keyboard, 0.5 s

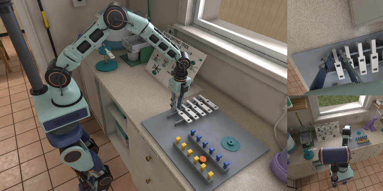R 176 736 813, 0 100 0, 86 1 52, 30. Base. Camera 793, 0 63 78, 100 0 0

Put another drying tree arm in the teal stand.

> f1 x30
